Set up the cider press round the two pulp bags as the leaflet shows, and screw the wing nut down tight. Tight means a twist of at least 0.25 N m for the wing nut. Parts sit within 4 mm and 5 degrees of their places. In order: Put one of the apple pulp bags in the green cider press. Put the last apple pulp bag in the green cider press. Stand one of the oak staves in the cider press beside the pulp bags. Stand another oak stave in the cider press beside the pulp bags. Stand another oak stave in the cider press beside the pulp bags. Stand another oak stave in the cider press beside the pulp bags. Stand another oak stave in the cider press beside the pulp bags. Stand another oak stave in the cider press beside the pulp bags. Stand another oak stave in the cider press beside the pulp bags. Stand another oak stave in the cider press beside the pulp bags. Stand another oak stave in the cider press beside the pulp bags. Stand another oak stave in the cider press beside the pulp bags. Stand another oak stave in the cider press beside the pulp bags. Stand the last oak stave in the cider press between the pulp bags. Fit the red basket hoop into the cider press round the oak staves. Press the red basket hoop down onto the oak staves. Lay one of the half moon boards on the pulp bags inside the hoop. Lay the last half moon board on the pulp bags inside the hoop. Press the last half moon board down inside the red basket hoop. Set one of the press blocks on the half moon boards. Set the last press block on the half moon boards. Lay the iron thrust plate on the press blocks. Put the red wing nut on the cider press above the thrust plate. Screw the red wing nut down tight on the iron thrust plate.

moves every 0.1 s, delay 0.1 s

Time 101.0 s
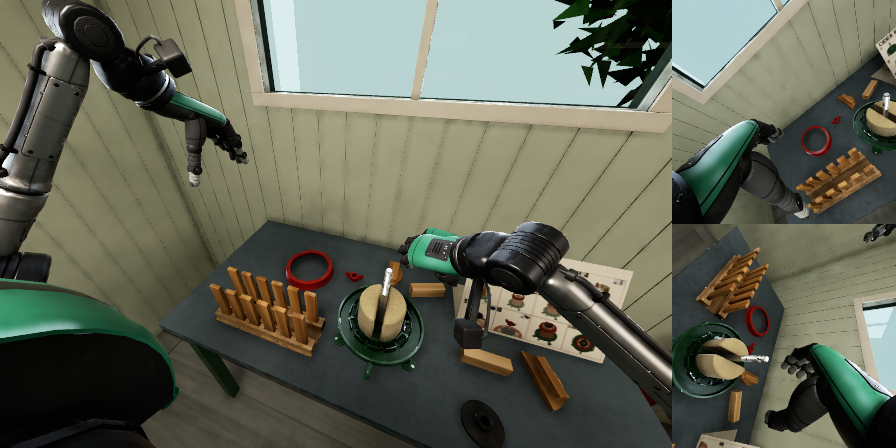C536 R550587328536584541423502563066t515506624i521587626m504587626r487587622l473589609e603579239 L446542354500600500459500409096t515512623i521394624m504394625r487393622l472396602e394556295

R545509494492497506500
R544511496492498506500
R542512497492498506500
R540514497492498506500
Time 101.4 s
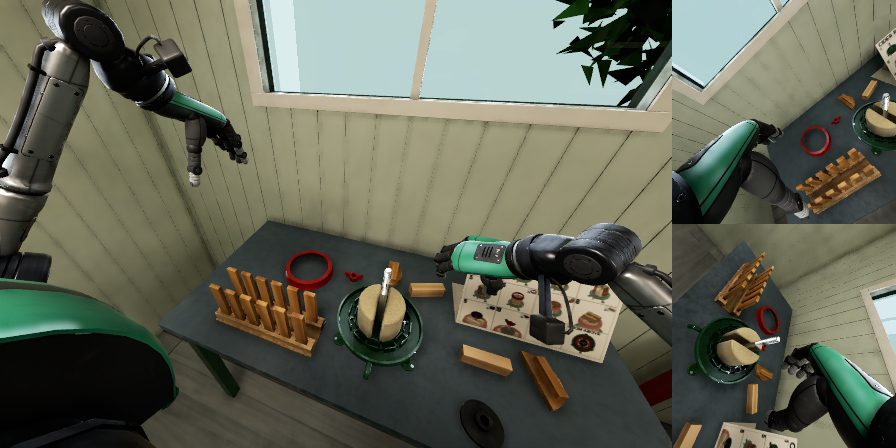C536 R568592325526591531420502560066t515506624i521587626m504587626r487587622l473589609e610576228 L446542354500600500459500409096t515512623i521394624m504394625r487393622l472396602e394556295

R539517499492498505500
R538519501493498505500
R537520502493498505500
R536522503493498505500
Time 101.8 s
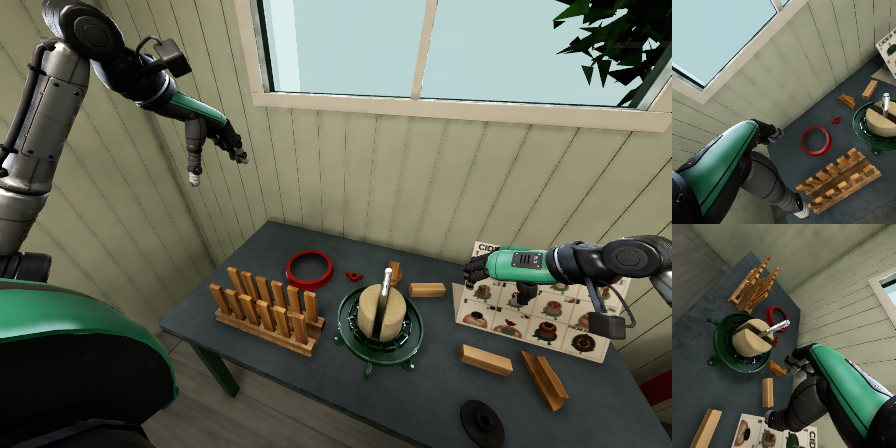C536 R585600324517596522418502557066t515506624i521587626m504587626r487587622l473589609e613574223 L446542354500600500459500409096t515512623i521394624m504394625r487393622l472396602e394556295

R535524505493499505500
R535526506493499505500
R535527507493498504500
R535527507493498504500
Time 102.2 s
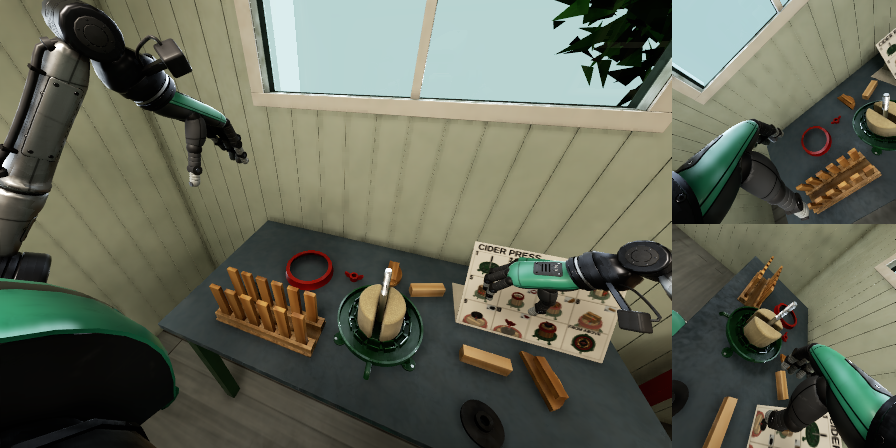C536 R602613326508599510416501554066t515506624i521587626m504587626r487587622l473589609e611574229 L446542354500600500459500409096t515512623i521394624m504394625r487393622l472396602e394556295

R534527507493498504500
R532526507494498504500
R525520505495499503500
R517513502497500502500
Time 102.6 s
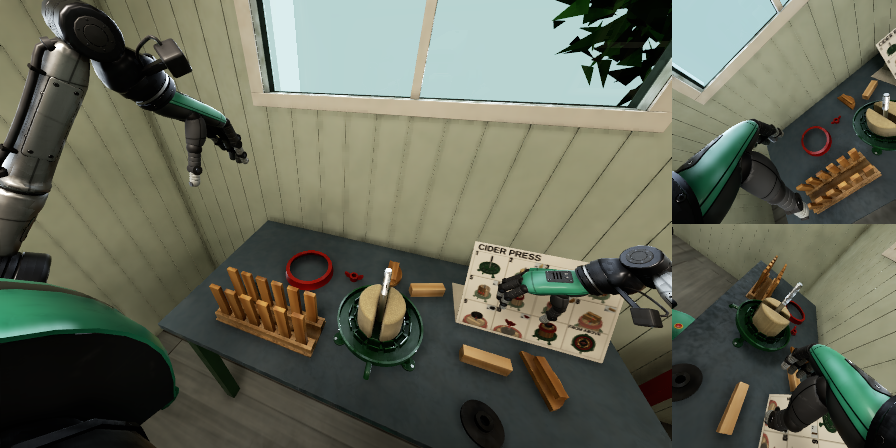C536 R614623328501600502415500552066t515506624i521587626m504587626r487587622l473589609e607572239 L446542354500600500459500409096t515512623i521394624m504394625r487393622l472396602e394556295

R509506500
hold
R501499500500500499500
hold
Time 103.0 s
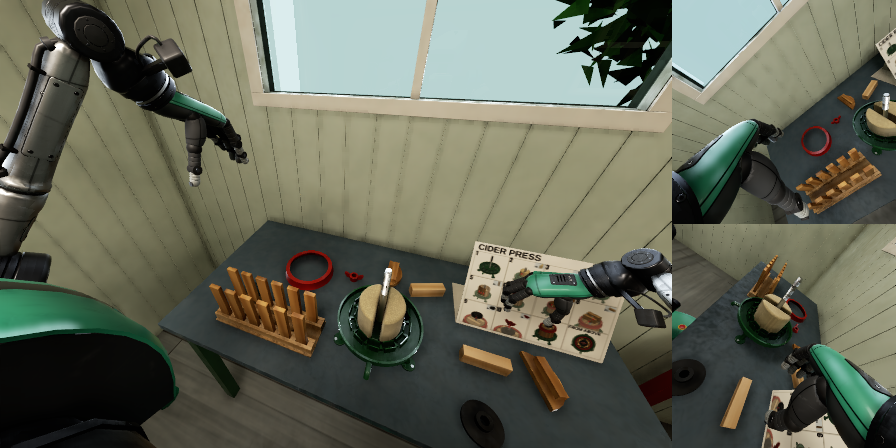C536 R617625328500600500415500552066t515506624i521587626m504587626r487587622l473589609e605570244 L446542354500600500459500409096t515512623i521394624m504394625r487393622l472396602e394556295

hold
hold
Lr500502500
Li501500500m501500500r500520501l501508504
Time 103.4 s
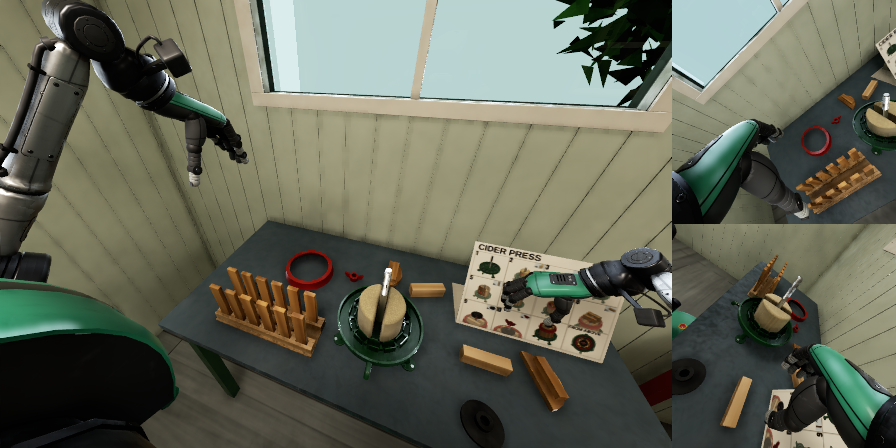C536 R618625328500600500415500552066t515506624i521587626m504587626r487587622l473589609e605570244 L446542354500600500459500409096t515512623i521394624m504394625r487393622l472396602e394556295

Li502500500r501551487l503537506
Li502500500m502500500r502562457l507561486
Lr502541448l506552460
Ll504525456
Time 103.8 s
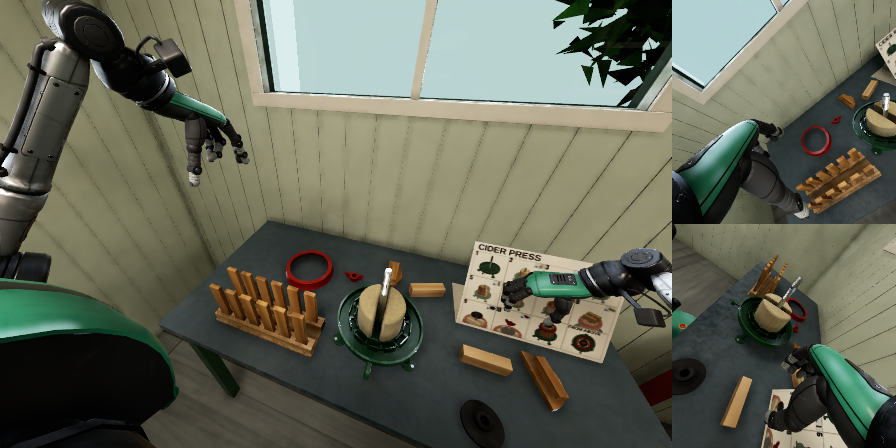C536 R618625328500600500415500552066t515506624i521587626m504587626r487587622l473589609e605570244 L446542354500600500459500409096t515512623i523395624m506394625r489456593l477449599e394556295

Ll501504474
hold
Lr500500498
L501501501r500500498l500500498
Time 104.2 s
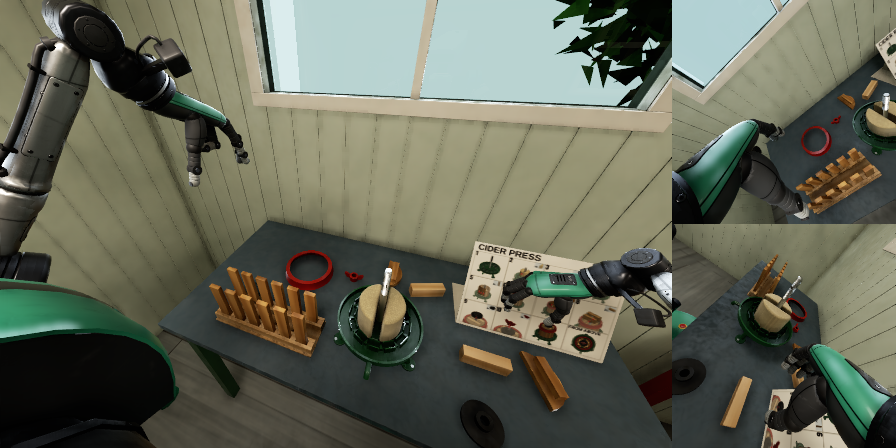C536 R618625328500600500415500552066t515506624i521587626m504587626r487587622l473589609e605570244 L446542354500600500459500409096t515512623i523394624m506394625r490460569l479461563e394556295

L504504504500499500500r500500498
L507508507500498500500r500500498l500500498
L511512511500498500500
L515516514500497499500l500500499
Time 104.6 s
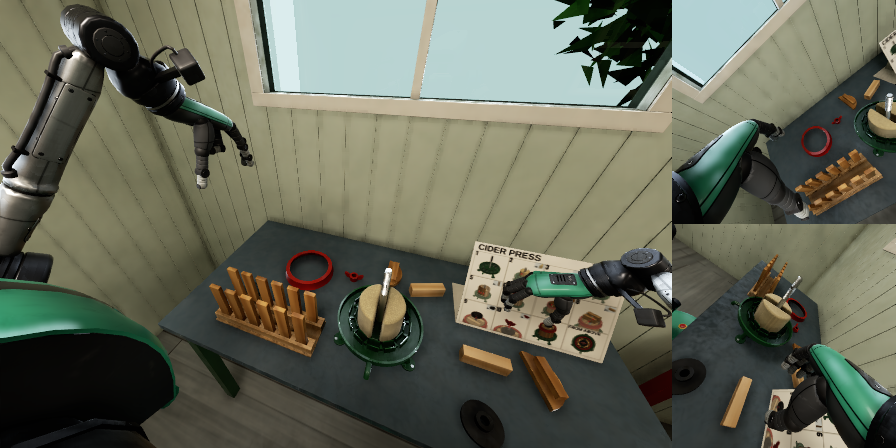C536 R618625328500600500415500552066t515506624i521587626m504587626r487587622l473589609e605570244 L448545356500600499461499408096t515512623i523394624m506394625r490460566l479461561e394556295

L518521516500496499500
L521527518500496499500e504502504
L523532519501496500500e503500504
L524536519501496500500e503500504
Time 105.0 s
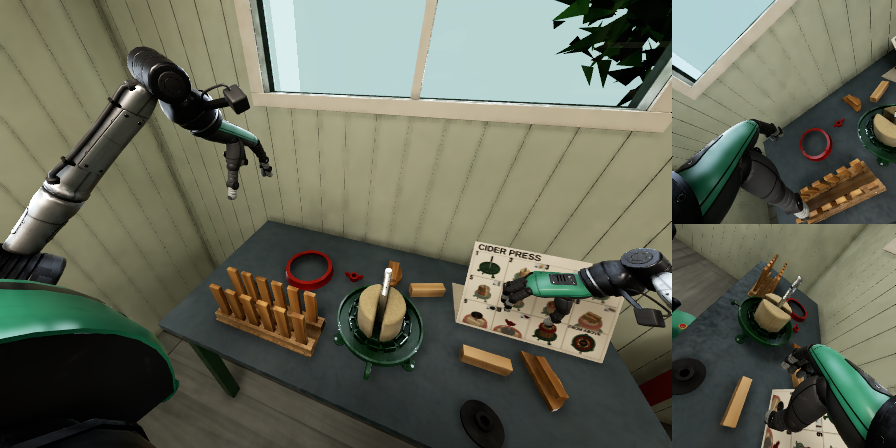C536 R618625328500600500415500552066t515506624i521587626m504587626r487587622l473589609e605570244 L457555363500600499466499406096t515512623i523394624m506394625r490460566l478461560e395556297

L525541517501496500500e503501504
L525544515502497500500e503500503
L524548512502498500500e502501502
L522551508e502500502
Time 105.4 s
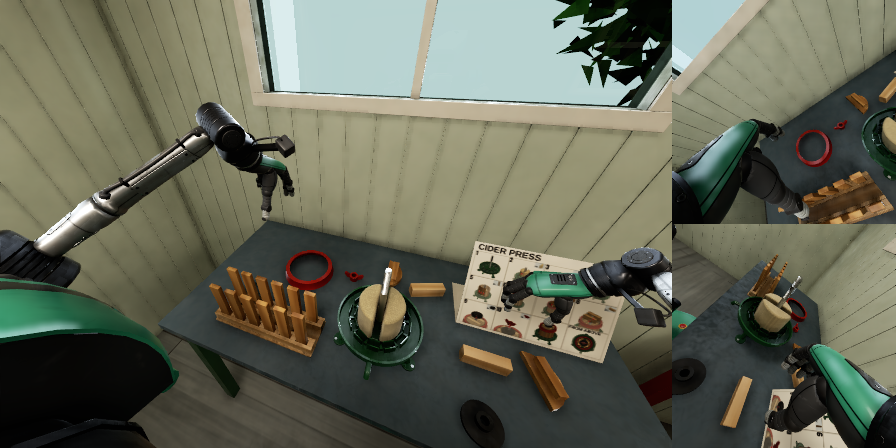C536 R618625328500600500415500552066t515506624i521587626m504587626r487587622l473589609e605570244 L468574370499600500471500404096t515512623i523394624m506394625r490460566l478461560e397556299

L520553504502500500500e501500501
L518552501e501499501
L515552497e501499501
L512550493501502499500e500500501
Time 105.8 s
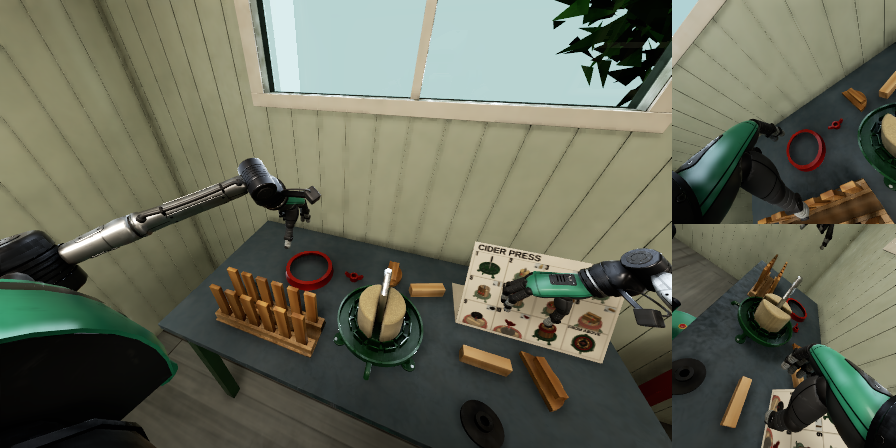C536 R618625328500600500415500552066t515506624i521587626m504587626r487587622l473589609e605570244 L476597372499600502471501404096t515512623i523394624m506394625r490460566l478461560e398557300

L509547490500503499500e500500500
L507543488500503500500e500501500
L505536487500503499500e500498500
L503533487499502499500
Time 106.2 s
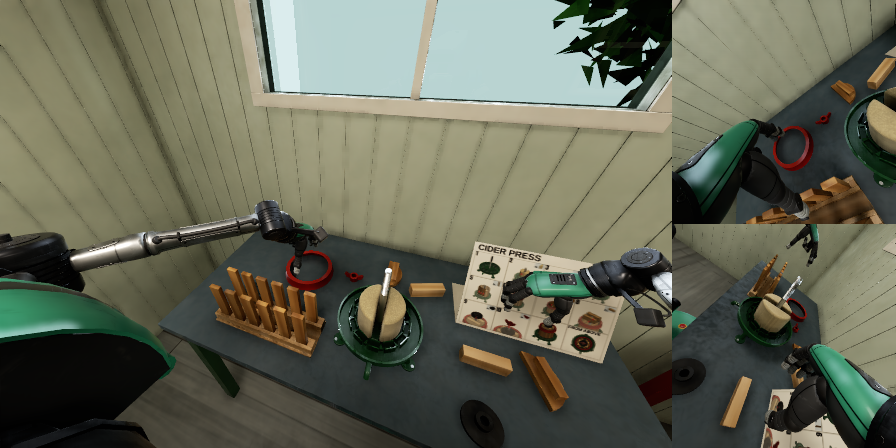C536 R618625328500600500415500552066t515506624i521587626m504587626r487587622l473589609e605570244 L480616368499600502467501406096t515512623i523394624m506394625r490460566l478461560e399556301

L501525489499502500500e500500500
L501519491499502500500
L500512495
L500507496
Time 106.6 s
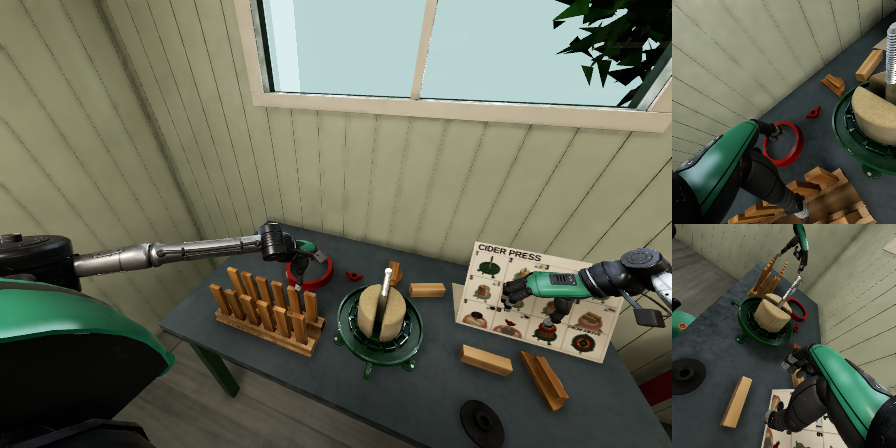C536 R618625328500600500415500552066t515506624i521587626m504587626r487587622l473589609e605570244 L480627363500600500465500406096t515512623i523394624m506394625r490460566l478461560e399557301

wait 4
L500499500
hold
L501499500
hold
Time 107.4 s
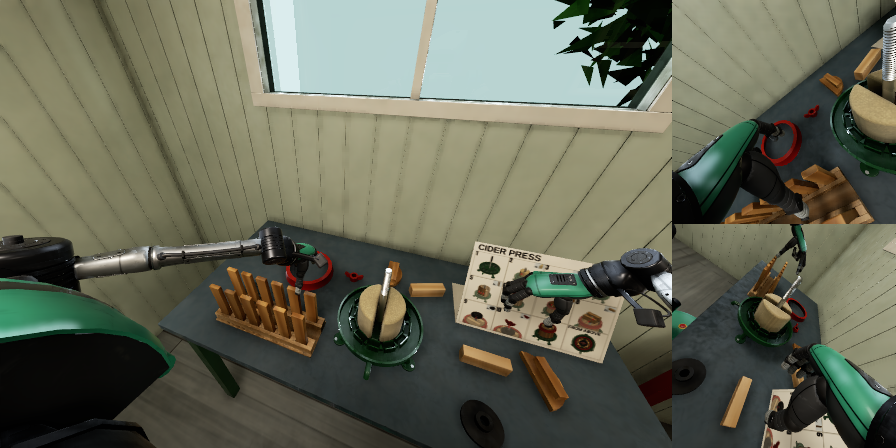C536 R618625328500600500415500552066t515506624i521587626m504587626r487587622l473589609e605570244 L480628363500600500465500406096t515512623i523394624m506394625r490460566l478461560e399557300

L500499500
hold
L500500500t500498501i500505501m500502500
L500505500t500493501i500511501m500508500
L500511499t500489501i501514501m500512500
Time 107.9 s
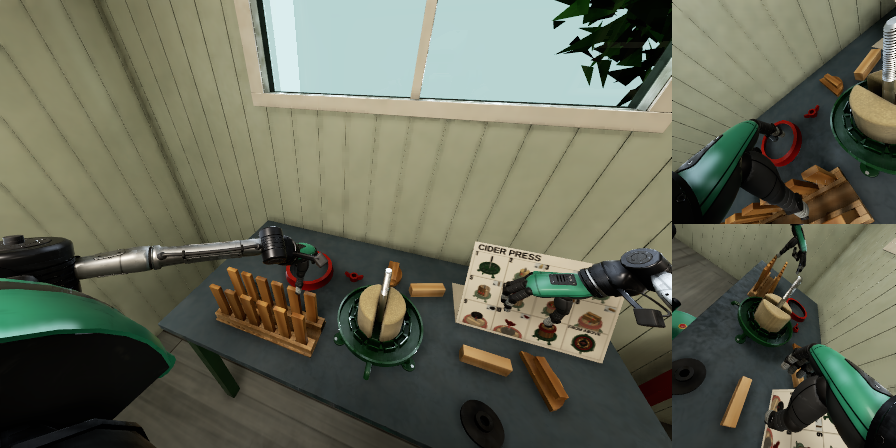C536 R618625328500600500415500552066t515506624i521587626m504587626r487587622l473589609e605570244 L481628363500600500465500406096t515511623i523398625m506395625r490460566l478461560e399557300

L500516499t500488501i501512500m500512500e503503502
L501520499500501500500t500488500i500511500m500512500
L500521500t500488500i500511500m500512500
L500521499t500488500i500512500m500512500
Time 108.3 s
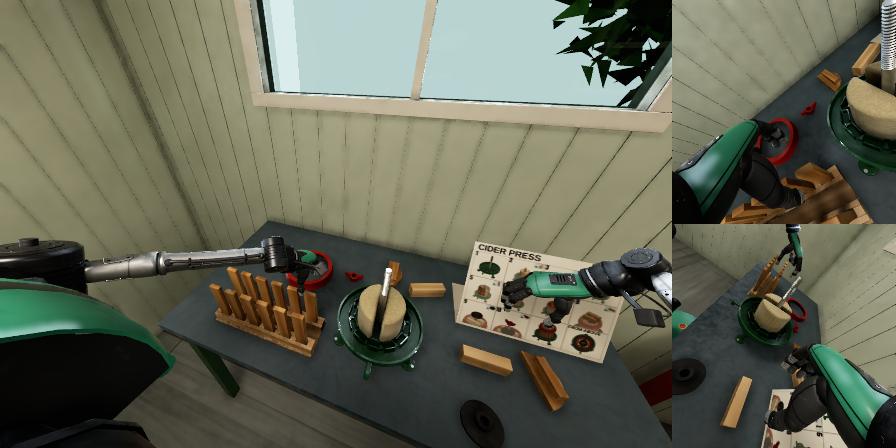C536 R618625328500600500415500552066t515506624i521587626m504587626r487587622l473589609e605570244 L481635363500600500464500407068t515496625i524415626m506411625r490460566l478461560e400559301

L500521500500500499500t500488500i500511500m500512500
L500522500t500490500i500505500m500511500
L501522500t500492500i500504500m500505500
L501521499t500497500m500503500
